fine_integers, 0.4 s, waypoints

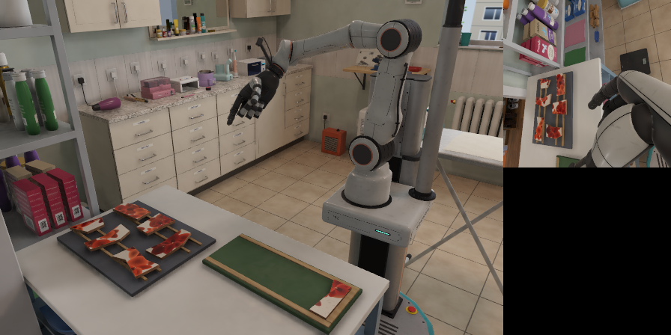R 240 -398 327, 88 29 -37, -1 -77 -64, 81, tips 22 -4 177, 22 135 178, 9 62 105, -14 57 94, -31 55 85. Base. Camera 1244 387 686, -73 -55 -41, -59 81 -2
24049,-39751,32733,-21593,4744,-12893,8063,2179,-354,17739,2170,13494,17809,869,6184,10531,-1373,5702,9399,-3062,5542,8457,0,0,0

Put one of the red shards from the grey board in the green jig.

33180,-39071,30109,-22652,6014,-8079,6774,2090,585,17691,2073,12734,17831,870,6190,10577,-1425,5705,9408,-3029,5572,8468,-7,-6,0
